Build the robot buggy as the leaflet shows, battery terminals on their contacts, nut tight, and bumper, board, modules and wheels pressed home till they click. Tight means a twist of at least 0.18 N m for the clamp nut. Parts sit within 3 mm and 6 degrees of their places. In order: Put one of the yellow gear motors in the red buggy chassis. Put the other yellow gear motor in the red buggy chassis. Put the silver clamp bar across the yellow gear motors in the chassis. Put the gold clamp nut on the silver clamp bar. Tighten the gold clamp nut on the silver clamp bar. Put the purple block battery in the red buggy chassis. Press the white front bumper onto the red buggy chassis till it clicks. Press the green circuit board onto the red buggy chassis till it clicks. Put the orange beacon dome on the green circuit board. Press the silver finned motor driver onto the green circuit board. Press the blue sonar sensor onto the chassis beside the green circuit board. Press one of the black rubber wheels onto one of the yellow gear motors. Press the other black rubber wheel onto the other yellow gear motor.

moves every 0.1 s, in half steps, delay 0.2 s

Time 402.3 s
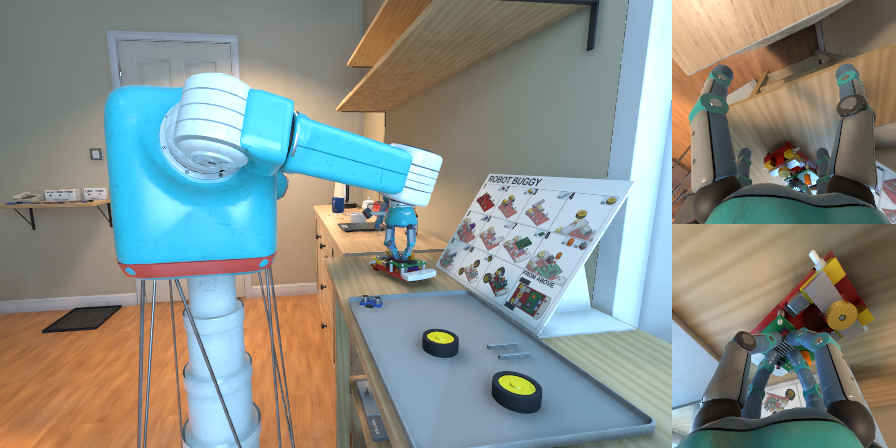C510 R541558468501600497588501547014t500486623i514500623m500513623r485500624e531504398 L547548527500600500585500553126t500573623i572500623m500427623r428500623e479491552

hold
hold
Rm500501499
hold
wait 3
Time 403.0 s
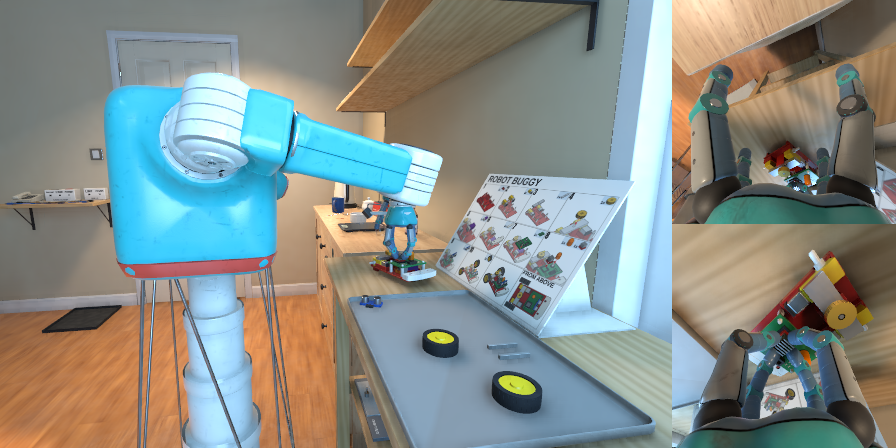C510 R541558468501600497588501547015t500485622i515500623m500514621r484500623e531504398 L547548527500600500585500553126t500573623i572500623m500427623r428500623e479491552

hold
R498494499m500501501
R496488498
R498482499m500500501
R498480499t500501500
R497476496t500500501i501500500r499500500
R495474491t500499501m500501500e508484493
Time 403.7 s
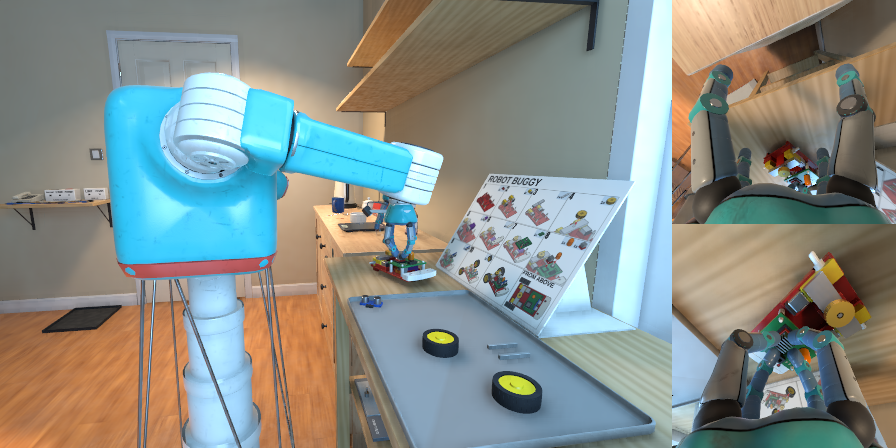C510 R541556468501600497588501547016t500485622i515500622m500515622r484500623e531503398 L547548527500600500585500553126t500573623i572500623m500427623r428500623e479491552

R495474491t500498501
R495476491i501500501m500502501
R496478494
R497482496
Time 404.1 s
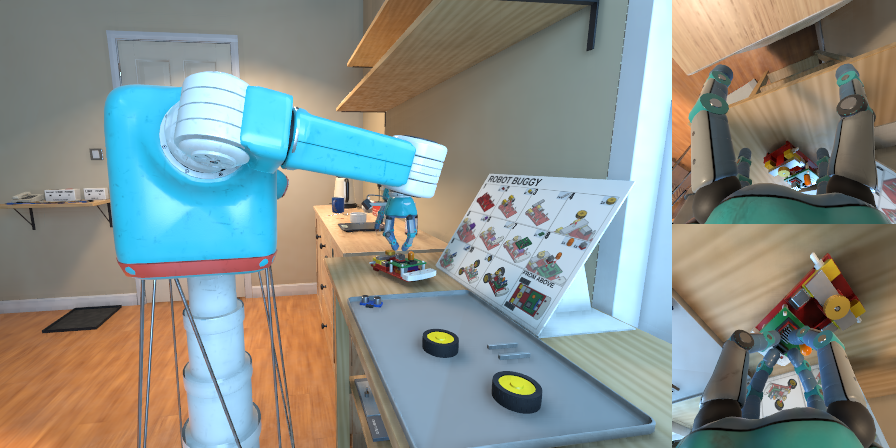C510 R541551467501600497588501547017t500485623i516500623m500515622r484500623e533500396 L547548527500600500585500553126t500573623i572500623m500427623r428500623e479491552

R497486496t500499500
R497490496
hold
R498496499
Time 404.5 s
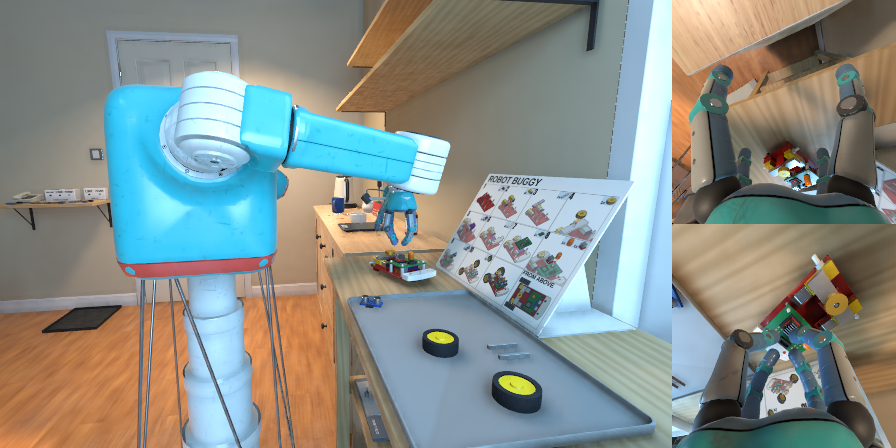C510 R540548466501600497588501547020t500484623i517500623m500517623r484500623e534499396 L547548527500600500585500553126t500573623i572500623m500427623r428500623e479491552

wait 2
Rt500497502i504500501m500503501r495500502
Rt500484505i522500505m500516504r484500505
Rt500465505i554500500m500536504r450500502
Rt500454500i570500488m500549500r436500492
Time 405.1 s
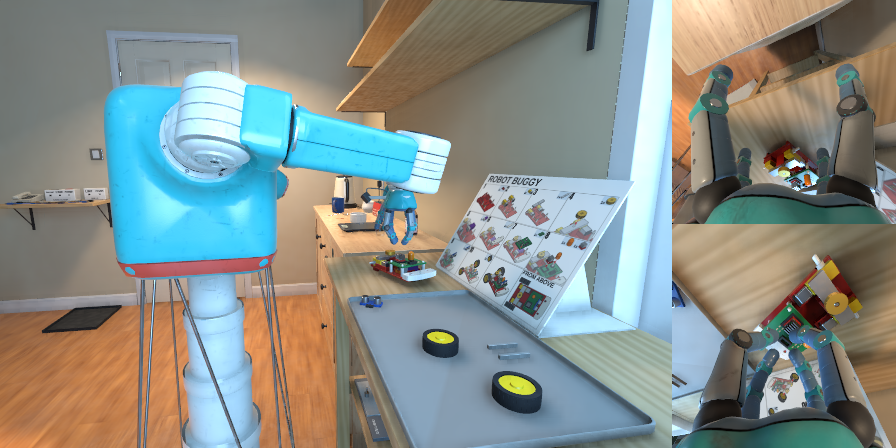C510 R540548466501600497588501547027t500479625i521500625m500520624r479500625e534499396 L547548527500600500585500553126t500573623i572500623m500427623r428500623e479491552

Rt500458495i555500486m500543496r443500487
Rm500528495r465500486
Ri513500492
Rr489500492
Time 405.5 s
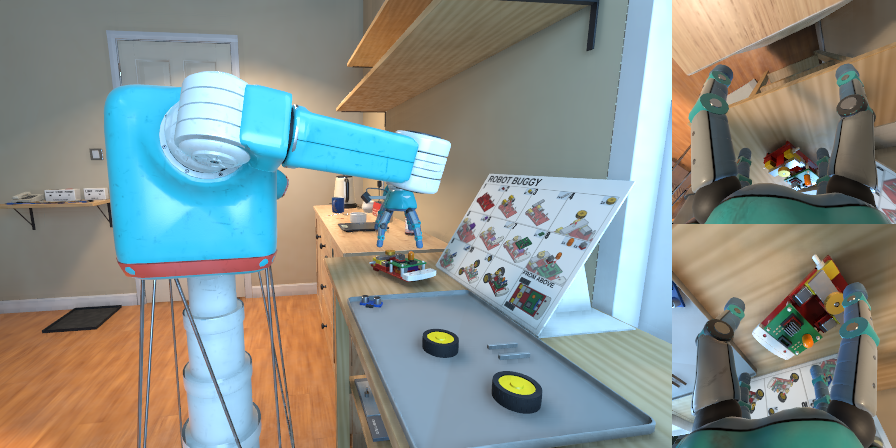C510 R540548466501600497588501547124t500431624i587500616m500568625r417500618e534499396 L547548527500600500585500553126t500573623i572500623m500427623r428500623e479491552

Ri504500497r491500493
Rt500503501i506500495m500498500
R495498493500498500500t500514501m500489500
R493500483500496500500
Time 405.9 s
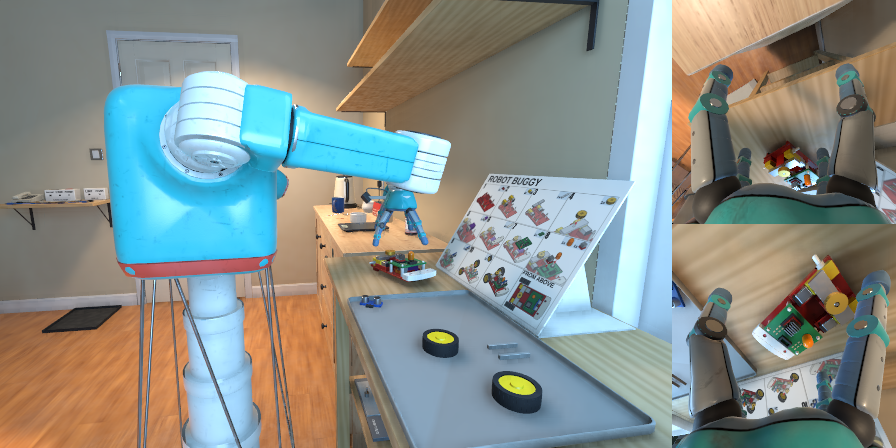C510 R540548466501600497588501547126t500427623i593500612m500572624r406500610e534499396 L547548527500600500585500553126t500573623i572500623m500427623r428500623e479491552

R489502472500492500500t500511499m500490499r499500499
R484502465502488501500t500506499m500491499
R483502458502486501500t500505499m500490499
R481502453502486501500t500505500m500489500
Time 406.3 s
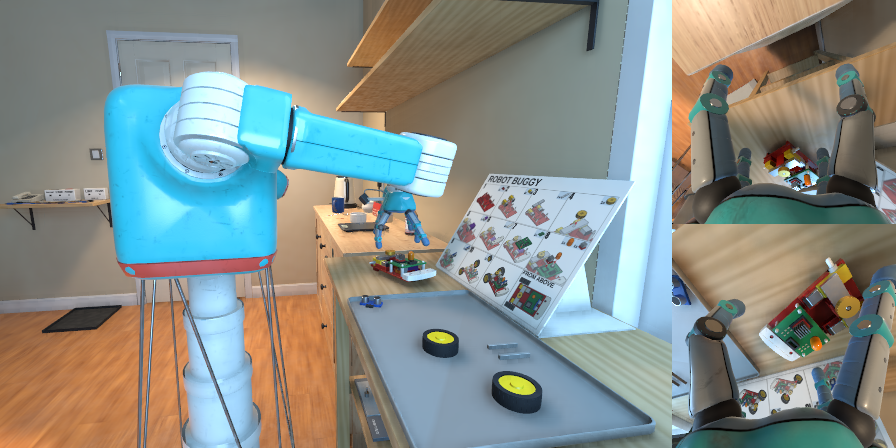C510 R538549461501600498585501553104t500442623i596500609m500559623r404500609e536501390 L547548527500600500585500553126t500573623i572500623m500427623r428500623e479491552

R480502450500486500500t500505500m500488500
R480500450500484500500t500506500m500488500
R478502449502484501500t500507500m500488500
R478502449501484503500t500508500m500488500
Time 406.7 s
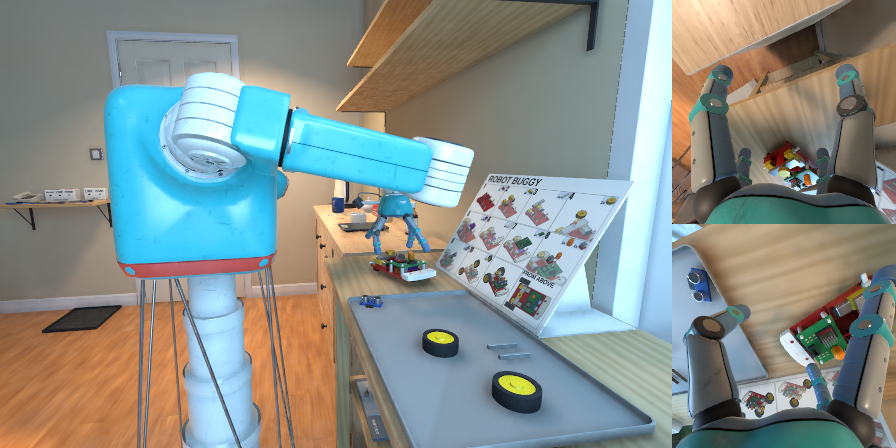C510 R534550450501600499579500562085t500448623i596500609m500546623r404500608e538503379 L547548527500600500585500553126t500573623i572500623m500427623r428500623e479491552

R478504449499484502500t500508500m500488500
R479504452500486500500t500507500m500488500
R476502453502484501500t500511500m500488500
R477504451502484501500t500512500m500488500
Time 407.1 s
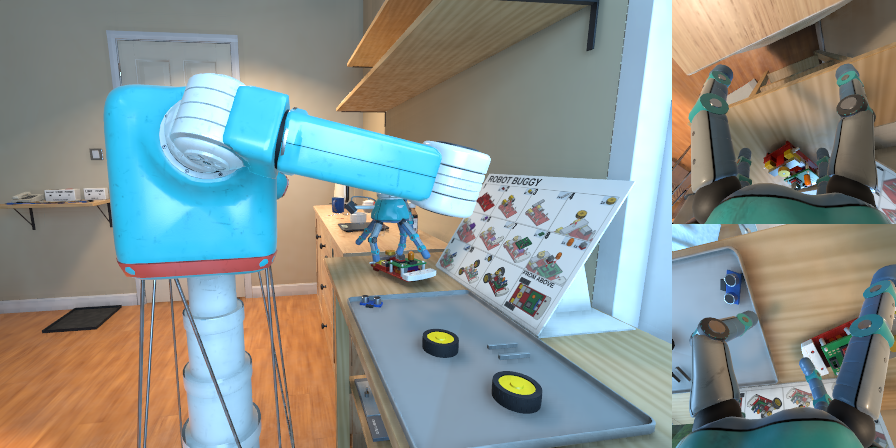C510 R529551439500600500571500571062t500457623i596500609m500533623r404500608e539505368 L547548527500600500585500553126t500573623i572500623m500427623r428500623e479491552

R478510454500484500500t500512500m500495500e501502456
R479518456499484502500t500512500m500494500
R483524458499486502500t500511500
R484526456500486500500t500505498m500489496r501500501
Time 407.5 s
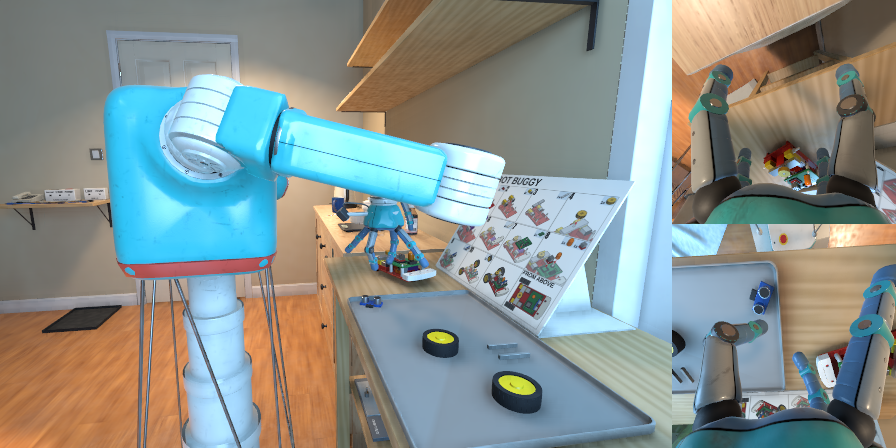C510 R524554429500600501561500579039t500471623i596500609m500524623r404500608e539506359 L547549527500600500585500553126t500573623i572500623m500427623r428500623e479491552

R486526464500488500500t500501500m500498500r499500500
R491524478500494500500t500504499m500494498r500500501
R494520490t500511496i498500502m500487494r504500504
R495516496t500503501i500500499m500503501r501500500
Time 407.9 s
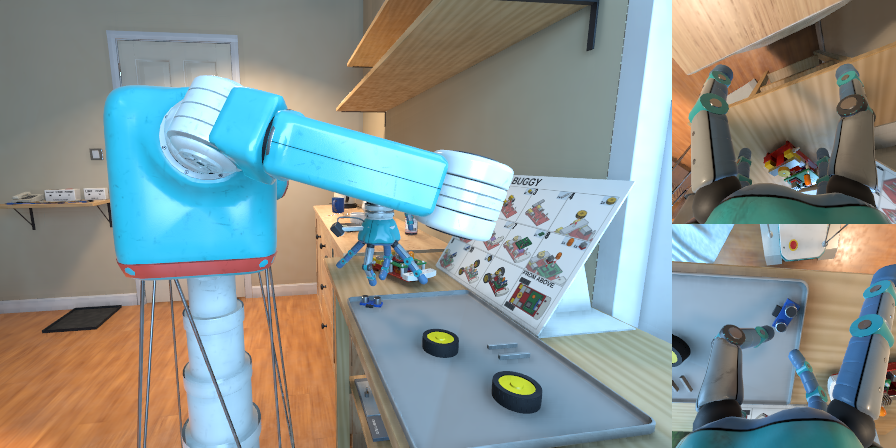C510 R521560422500600501555500584027t500477623i596500609m500518622r403500608e537510351 L547548527500600500585500553126t500573623i572500623m500427623r428500623e479491552

R498508499500498500500
R498500499r498500498
Rt500498501i502500498
Ri502500498
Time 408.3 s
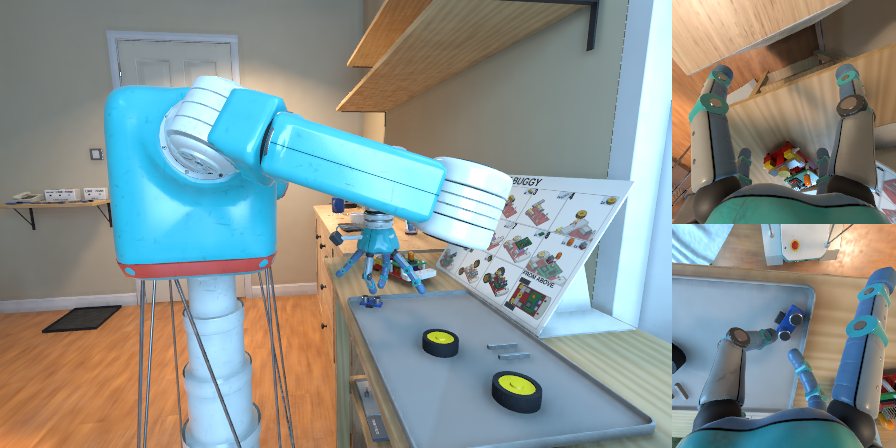C510 R521563421499600501554500584025t500480623i593500611m500518623r405500609e537511351 L547549527500600500585500553126t500573623i572500623m500427623r428500623e479491552

Ri502500498
hold
Ri502500498
Ri504500496
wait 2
R500500500
R500504500
R499508502500502500500
R499510502
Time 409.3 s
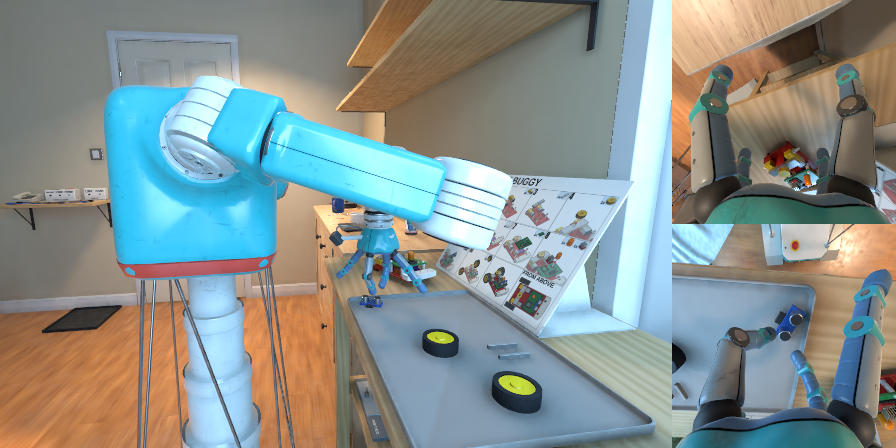C510 R521563421500600501554500584027t500480623i592500612m500520623r404500608e537511351 L547549527500600500585500553126t500573623i572500623m500427623r428500623e479491552

R500512500
R500512500
R499512502
R499510502
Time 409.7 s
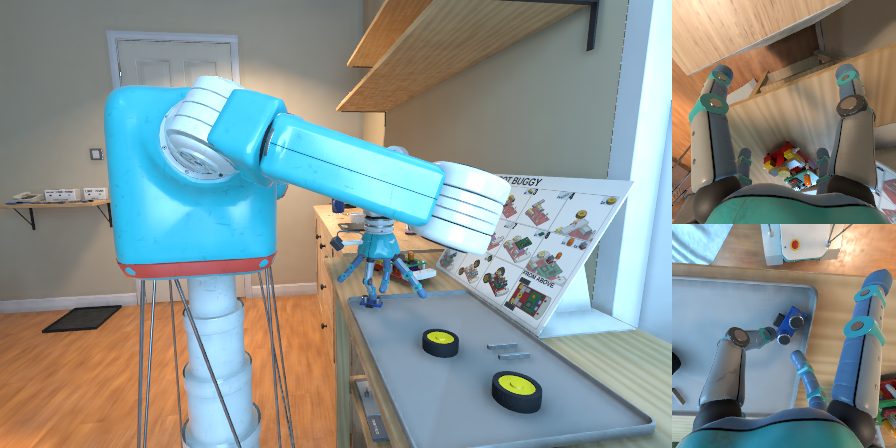C510 R522566422499600500555500584027t500480623i592500612m500520623r404500608e536513351 L547549527500600500585500553126t500573623i572500623m500427623r428500623e479491552

R497506501
hold
R498498499
hold
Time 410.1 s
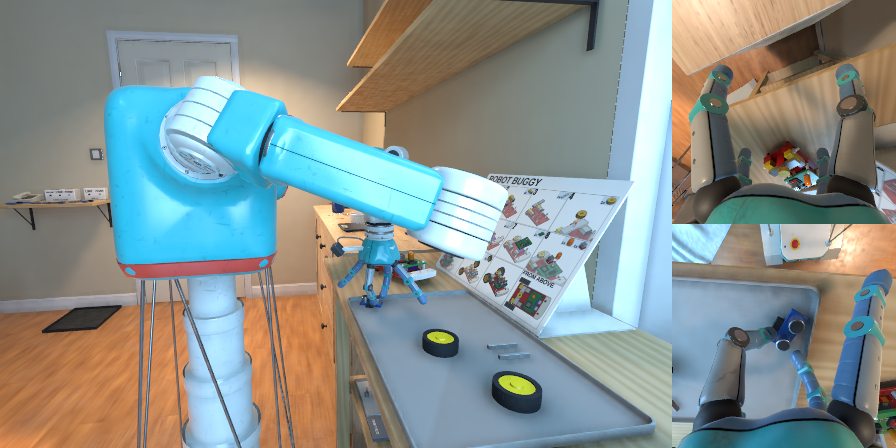C510 R522569422499600501555500584027t500480623i592500612m500520623r404500608e536514351 L547549527500600500585500553126t500573623i572500623m500427623r428500623e479491552

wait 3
R497496496
hold
R497498496
hold
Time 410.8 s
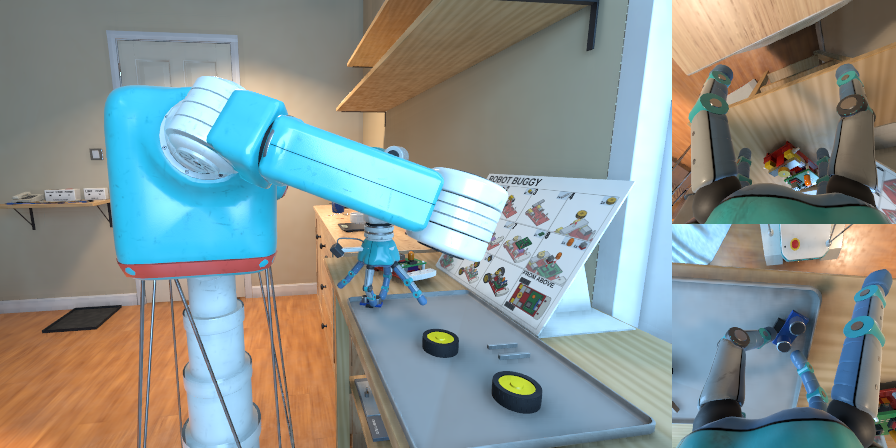C510 R521569422499600501555500584027t500480623i592500612m500520623r404500608e536514350 L547549527500600500585500553126t500573623i572500623m500427623r428500623e479491552

R498496499
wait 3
Rt500506500m500495500
hold
Rm500495500
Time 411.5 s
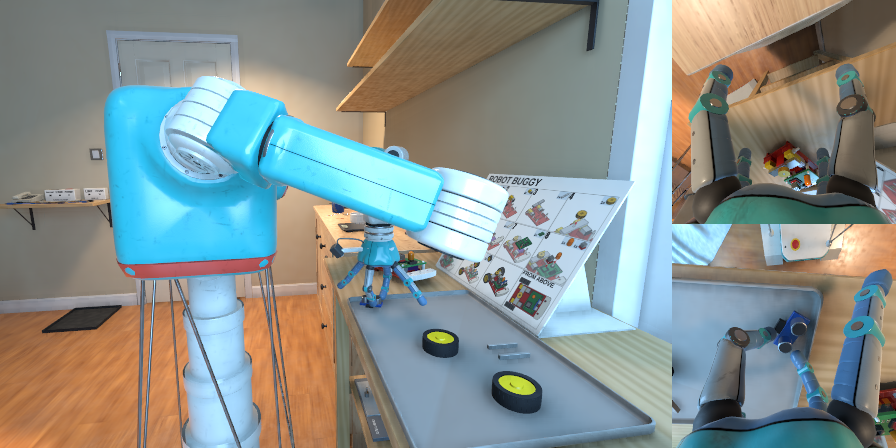C510 R521569421499600501555500584026t500480623i592500612m500520623r404500608e536514350 L547549527500600500585500553126t500573623i572500623m500427623r428500623e479491552

Rt500506500m500495500
Rt500506500m500495500
Rm500495500
Rt500502498m500496498
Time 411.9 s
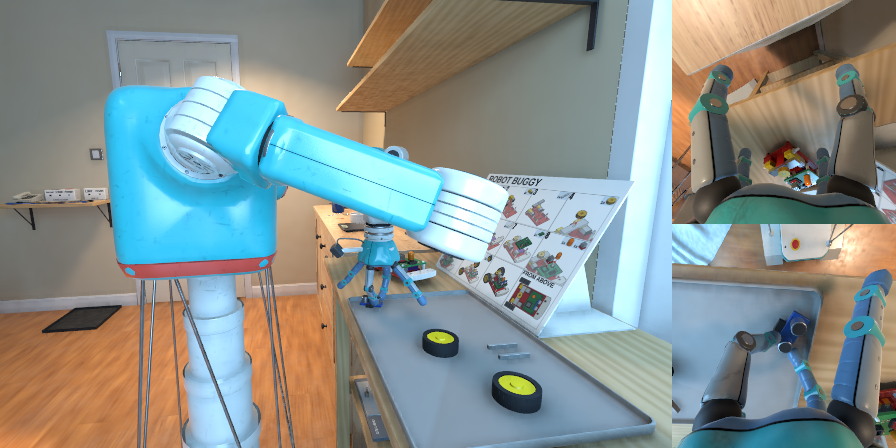C510 R521569421499600501555500584014t500488624i592500612m500515624r404500608e536514350 L547549527500600500585500553126t500573623i572500623m500427623r428500623e479491552

Rt500506496i503500498m500490494r502500502
Rt500510493i499500500m500484490r505500504
Rt500512493i497500503m500483490
Ri495500504m500485492r505500504
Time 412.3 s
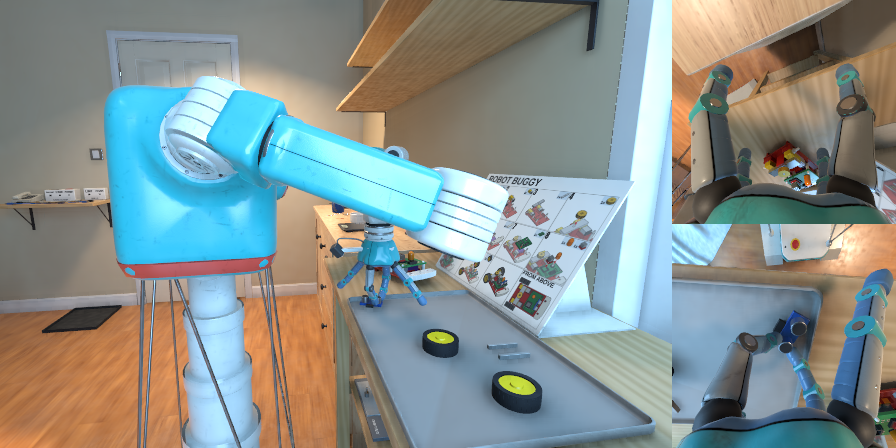C510 R521569421499600501555500584011t500488623i593500611m500513623r405500610e536514350 L547549527500600500585500553126t500573623i572500623m500427623r428500623e479491552

Rt500511494i495500504r505500504
Ri494500504r505500504
Rr506500504
Ri495500503r506500504
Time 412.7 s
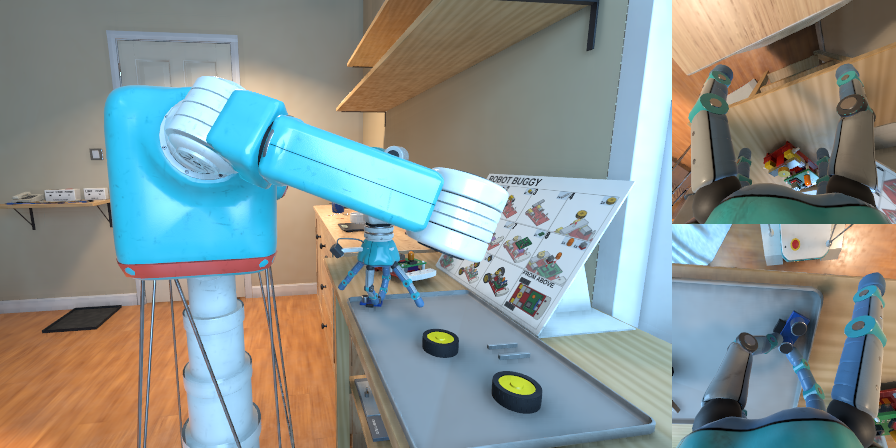C510 R521569421499600501555500584010t500489623i587500616m500513623r411500614e536514350 L547549527500600500585500553126t500573623i572500623m500427623r428500623e479491552

Ri495500503r506500504
Ri495500503r506500503
Rr506500503
hold
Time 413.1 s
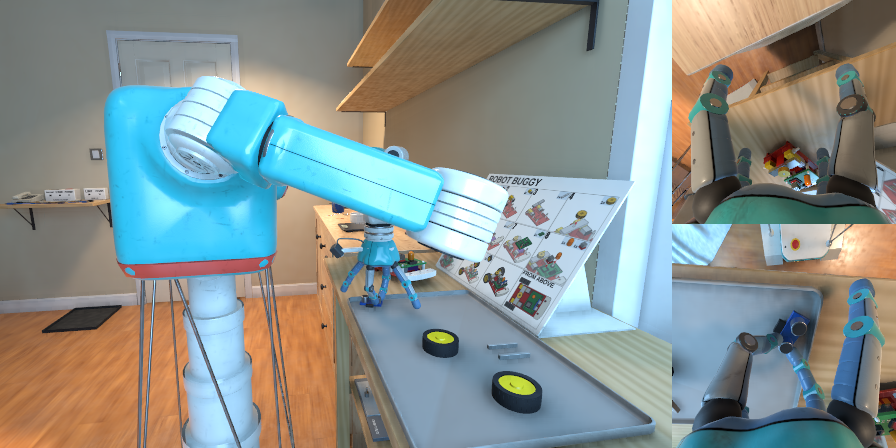C510 R521569421499600501555500584010t500489623i582500619m500513623r417500619e536514350 L547549527500600500585500553126t500573623i572500623m500427623r428500623e479491552

Ri498500501r505500502
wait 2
R498492499
R498488499
R498486499i498500501
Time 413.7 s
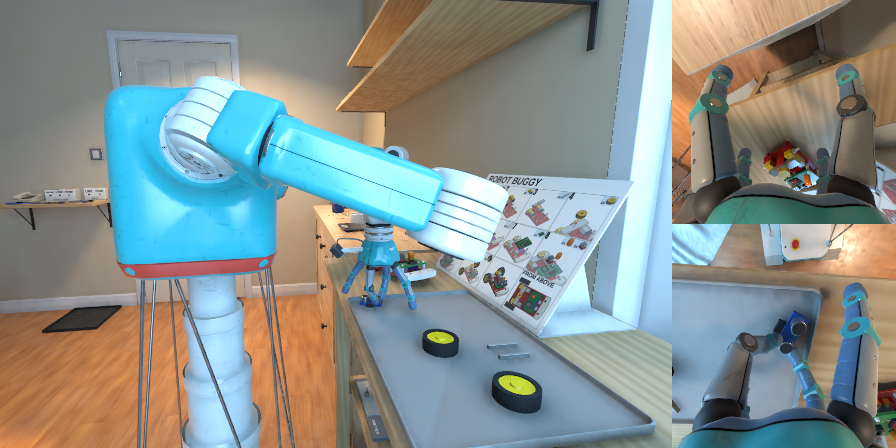C510 R521569421499600501555500584010t500489623i579500621m500513623r424500621e536514350 L547549527500600500585500553126t500573623i572500623m500427623r428500623e479491552

R500484500
R499484502
R499482502
R498480499
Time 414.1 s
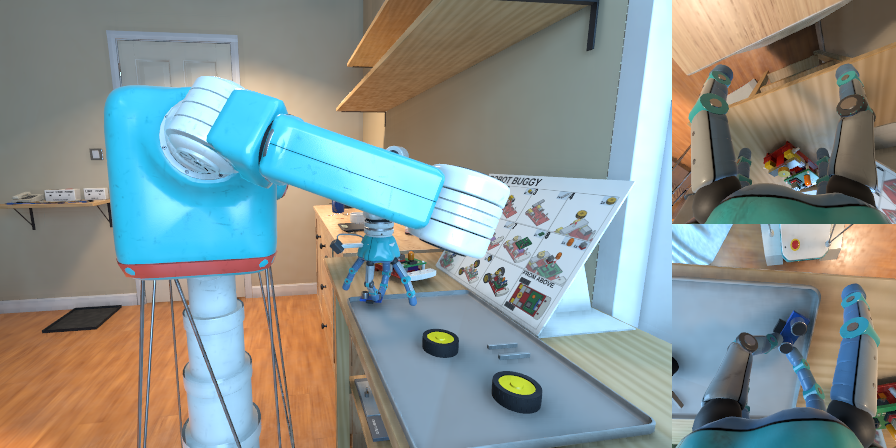C510 R521566421500600501555500584010t500489623i578500621m500513623r424500621e536513350 L547549527500600500585500553126t500573623i572500623m500427623r428500623e479491552

R499482497
R498486499
R498490499
R498490499
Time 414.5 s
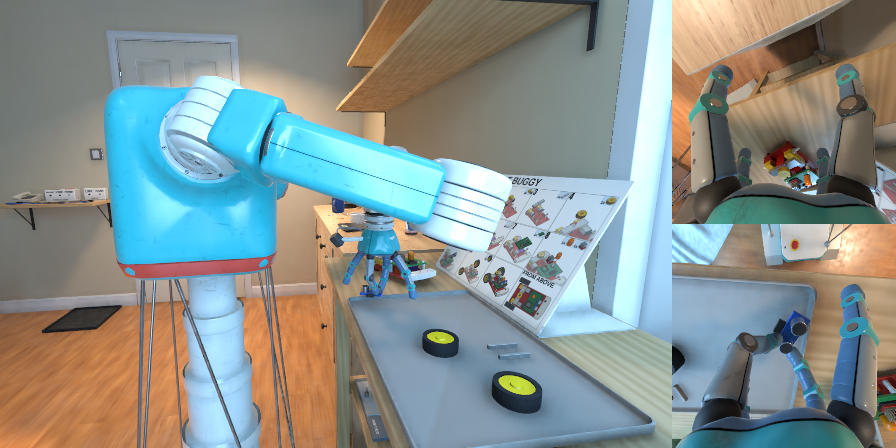C510 R521563421500600501555500584010t500489623i577500621m500513623r424500621e537511351 L547548527500600500585500553126t500573623i572500623m500427623r428500623e479491552

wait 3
Li502500499r498500499
Li508500497r492500496
Li512500494r487500493
Li516500491r480500488
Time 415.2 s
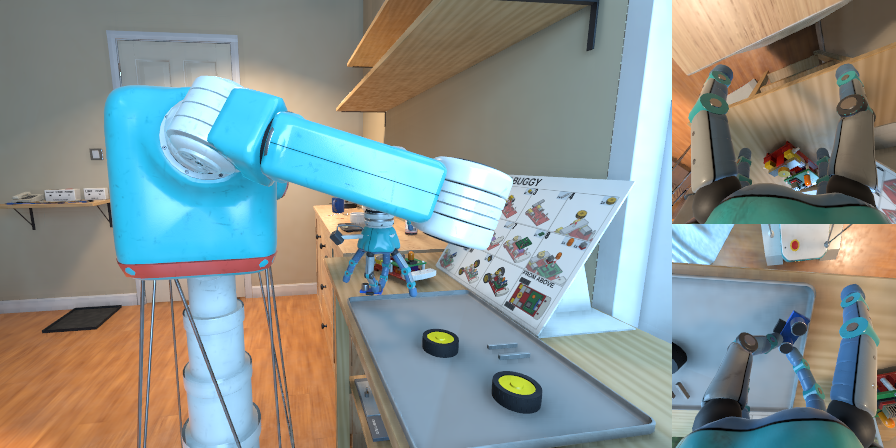C510 R521562421499600501555500584010t500489623i577500621m500513623r424500621e537511351 L547549527500600500585500553126t500573623i573500623m500427623r427500623e479491552

Lr485500491
Li511500492r489500492
Li509500493r494500495
hold
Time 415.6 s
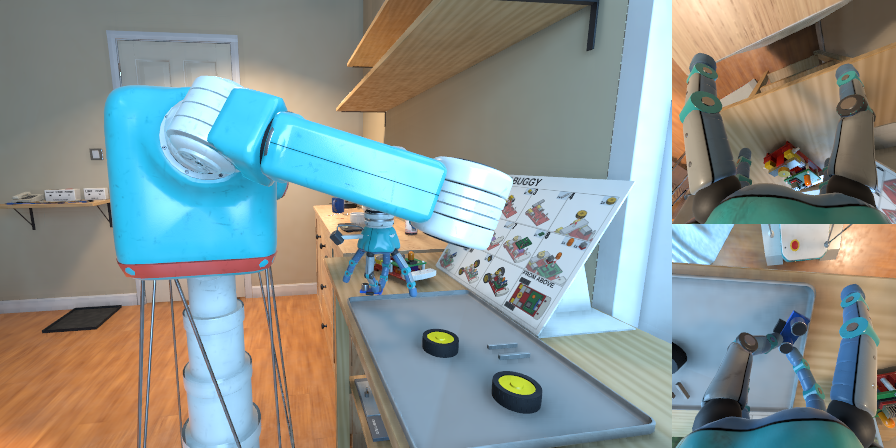C510 R521562421499600501555500584010t500489623i577500621m500513623r424500621e537511351 L547549527500600500585500553126t500573623i588500615m500427623r408500613e479491552

hold
R501492503503498499500 L496492494501504498500t500491500m500508500
R504486506507496499500 L495486488499508497500t500488500i501500499m500512500
R505482507513496502500 L495480482499514497500
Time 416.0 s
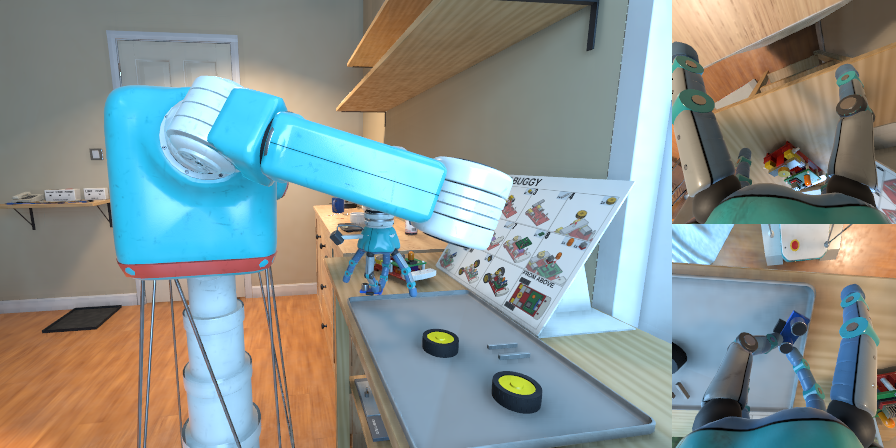C510 R521562421499600501554500584010t500489623i577500621m500513623r424500621e537511350 L547549527500600500585500553126t500573623i595500609m500427623r404500609e479491553

R506480510515494501500 L494476475499520497500t500491499m500510499
R507478512518492500500 L495472469499524497500t500494499m500510499
R507476512520492501500 L495470469500526496500t500494500m500511500
R508474511521492503500 L494470466498526495500t500495500m500512500
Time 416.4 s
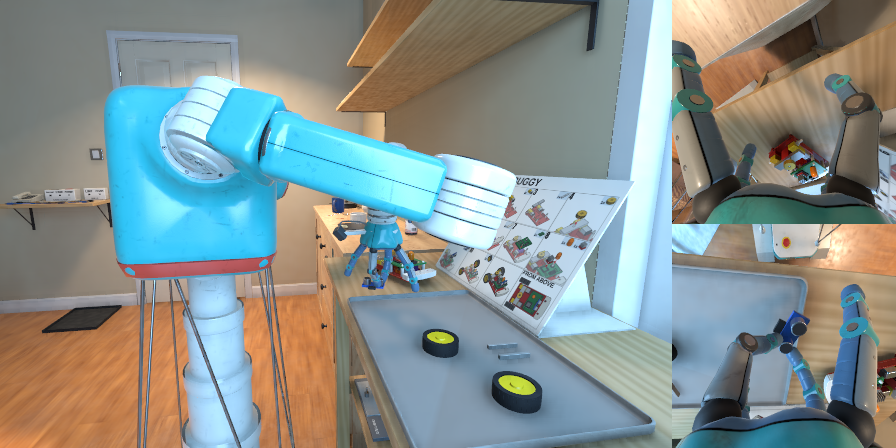C510 R523559424499599510551491586010t500489623i577500621m500513623r424500621e536510347 L546545523502600499591498542104t500559623i596500608m500441623r404500609e479489553

R510472512521490502500 L493470465497526496500t500494500m500512500
R509472513521490502500 L493470465497526496500t500493500m500512500
R508472511520492501500 L493468465500526496500t500492500m500512500
R508478511520492501500 L492468467500526496500t500492500m500512500
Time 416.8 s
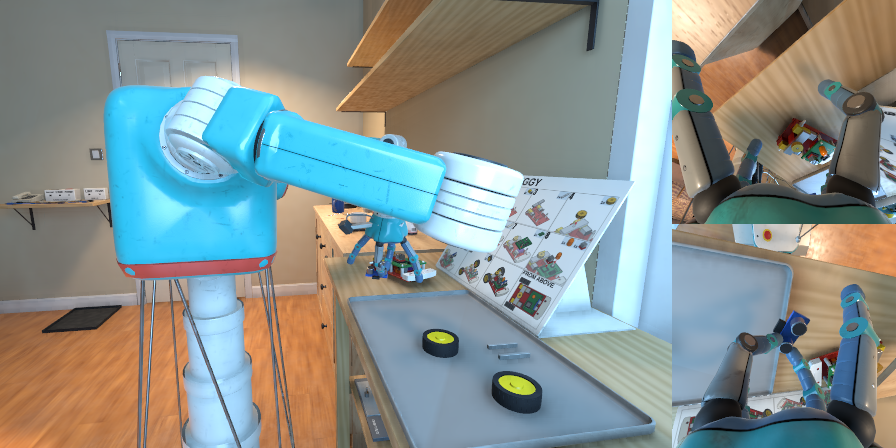C510 R526554427497597526545478587010t500489623i577500621m500513623r424500621e535509341 L545539515505600497597496523084t500552623i596500608m500455623r404500609e479487552

R510484512521490502500 L493470468497526496500t500492500m500512500
R511486510521490502500 L494472466497526496500t500492500m500512500
R511488510521492502500 L493472463498526495500t500488500m500512500
R511490510520492501500 L490476462498526495500t500488500m500506500
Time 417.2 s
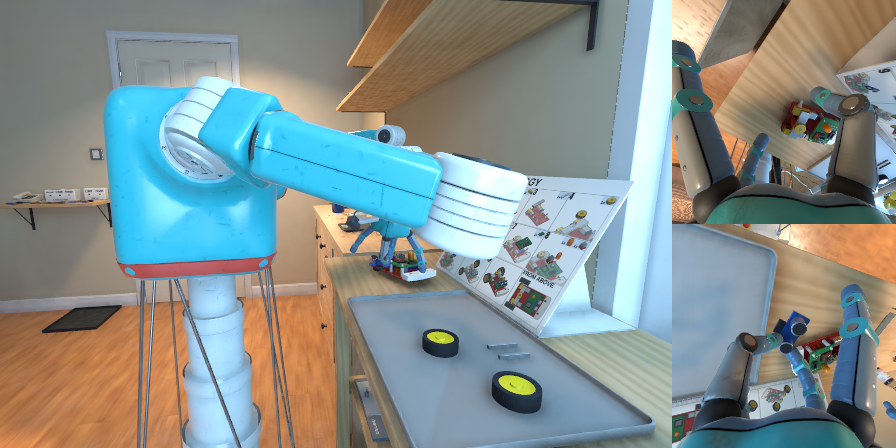C510 R528550430494591540539465585010t500489623i577500621m500513623r424500621e533511336 L544533508507600495600493503062t500543623i596500608m500468623r404500609e480484551

R511488510520492501500 L489484459500526496500t500488500m500506500
R511488510521492502500 L492488458500526496500t500487500m500504500
R511488510521490502500 L492486456497526496500t500497499m500507498
R510488512520490501500 L490486457497526496500t500489495i496500503m500519491r502500502
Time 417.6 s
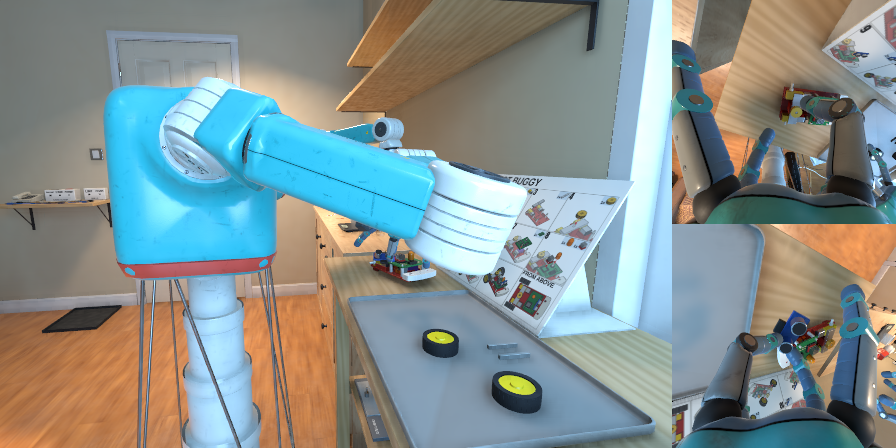C510 R531548433490584554534452581010t500489623i577500621m500513623r424500621e530513332 L542529499510599492598489483039t500529623i596500608m500477623r404500609e482483549

R509488513520492501500 L491484460498526495500t500498499i500500501m500503499r501500500
R509488513521492502500 L490484457498526495500t500490497i498500502m500510496r502500501
R510488512521492502500 L489486454500526496500t500503502i502500499m500491504r499500499
R510488512521490502500 L491486455500526496500t500501501m500498501
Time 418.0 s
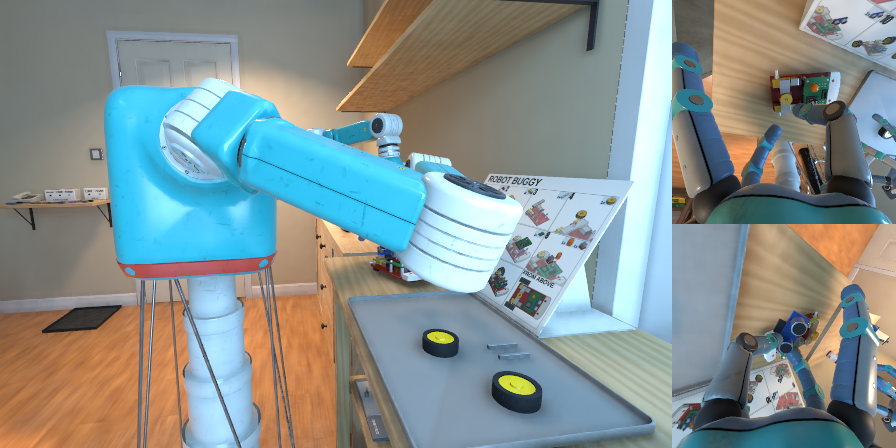C510 R533546435485574565529440575010t500489623i577500621m500513623r424500621e528517330 L540527490511599488592485464019t500520621i595500610m500488620r405500610e484483547

R510490512521490502500 L491486455497526496500t500503503m500491504r498500498
R510490512520492501500 L490486457497526496500m500495502r497500497
R510490512520492501500 L488486456500526496500r497500497
R510488512521492502500 L488486456500526496500r498500498
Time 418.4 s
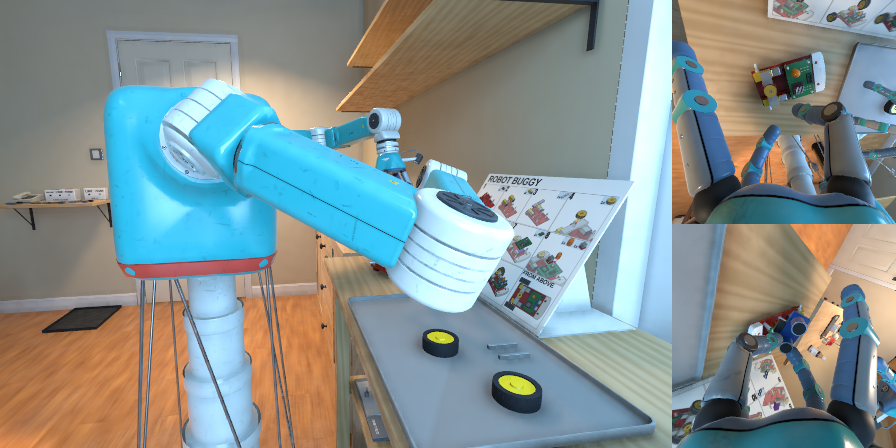C510 R536544438479563575525429566010t500489623i577500621m500513623r424500621e526521330 L538524480511598485582482446025t500521623i596500609m500483622r407500611e487482543

R510488512521492502500 L490486457497526496500
R510488512520490501500 L490486457497526496500m500499500
R510488512520490501500 L491486455498526495500r498500498
R510488512521492502500 L491486455498526495500r498500498
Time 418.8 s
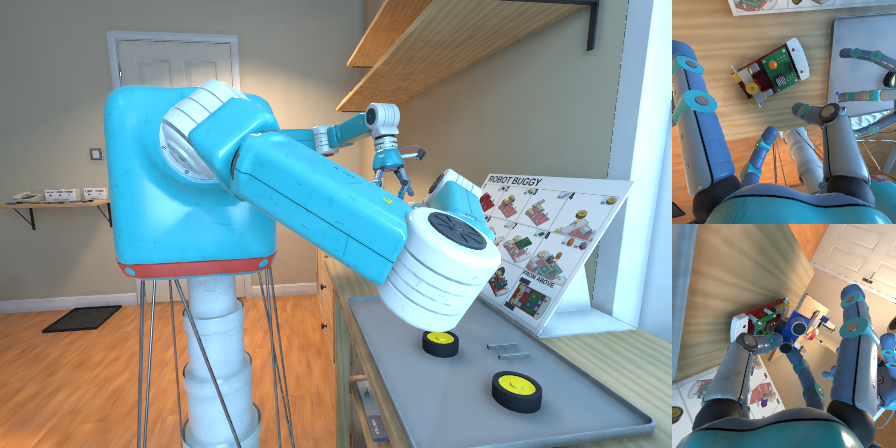C510 R538542441474550582521420556010t500489623i577500621m500513623r424500621e524526332 L536522471511598482569479431028t500521624i596500609m500480623r408500612e490482539

R510490512521492502500 L491488455498526495500r498500498
R509490513520490501500 L497500452500526496500
R511488514520492501500 L503514448499526497500
R510490512517492502500 L506520452499522497500r496500497
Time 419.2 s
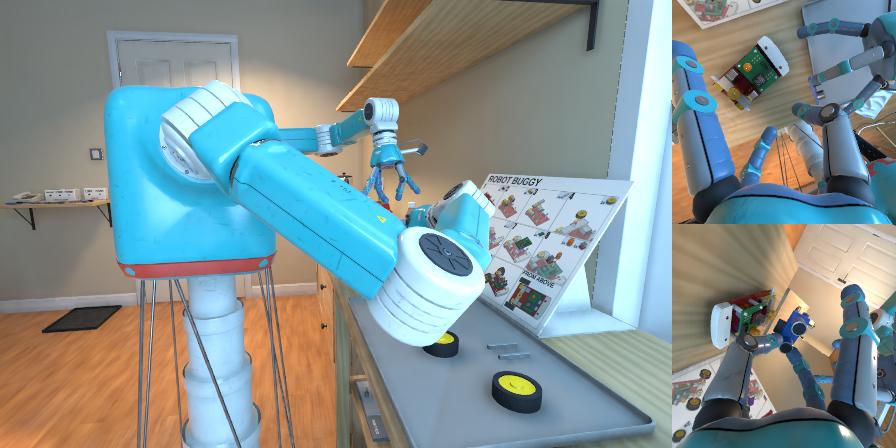C510 R541540444468537587518412544010t500489623i577500621m500513623r424500621e522532336 L534520461511597479553476419028t500521624i596500609m500479623r410500614e494482533

R507492508514494503500 L506520461497518496500
R504492506511496501500 L505514471499512497500
R502494505507498499500 L504508482499508497500r497500497
Lr497500497
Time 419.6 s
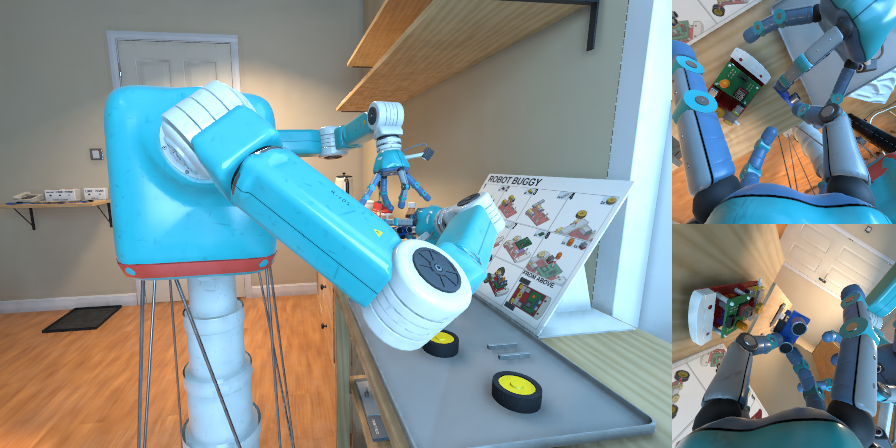C510 R543538446462525589517407534010t500489623i577500621m500513623r424500621e521536341 L535525451509597476539474412028t500521624i596500609m500479623r408500612e497485526

Lr497500497
R497496501 L498496499500500500500r498500498
L498496499
hold
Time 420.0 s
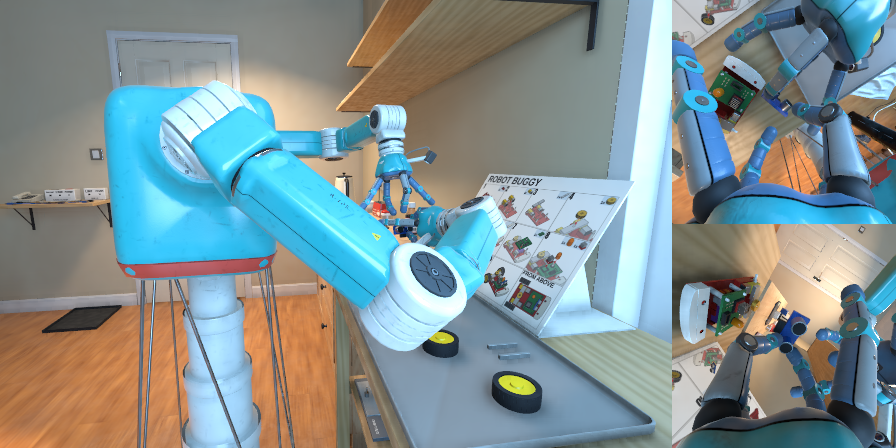C510 R543538447462524589517407532010t500489623i577500621m500513623r424500621e521536342 L536526449510597476537474411028t500521624i596500609m500479623r407500612e497485525

R498496499500498500500 Lr498500498
Lr496500496
hold
hold
